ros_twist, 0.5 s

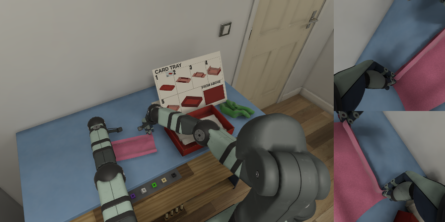R 681 -60 43, -20 -1 -98, 98 7 -21, 0, tips 12 36 105, 19 41 105, 2 42 105, -11 38 102. L 709 148 46, -24 3 -97, -97 11 24, 0, tips 13 -39 104, 21 -43 106, 3 -41 106, -11 -38 102. Base. Camera 8 190 911, 63 -33 -71, -46 -89 0

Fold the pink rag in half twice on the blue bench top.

right_twist: {linear: {x: -0.007, y: -0.002, z: 0.058}, angular: {x: 0.00, y: 0.00, z: 0.04}}
right_gripper: {position: 0.000}
right_thumb: {thumb_x: 0.000, thumb_y: 0.000, thumb_z: 0.000}
right_index: {index_x: 0.000, index_y: 0.000, index_z: 0.000}
right_middle: {middle_x: 0.000, middle_y: 0.000, middle_z: 0.000}
right_ring: {ring_x: 0.000, ring_y: 0.000, ring_z: 0.000}
left_twist: {linear: {x: -0.029, y: 0.002, z: 0.056}, angular: {x: -0.01, y: -0.04, z: 0.00}}
left_gripper: {position: 0.000}
left_thumb: {thumb_x: 0.000, thumb_y: 0.000, thumb_z: 0.000}
left_index: {index_x: 0.000, index_y: 0.000, index_z: 0.000}
left_middle: {middle_x: 0.000, middle_y: 0.000, middle_z: 0.000}
left_ring: {ring_x: 0.000, ring_y: 0.000, ring_z: 0.000}
cmd_vel: {linear: {x: 0.000, y: 0.000}, angular: {z: 0.000}}
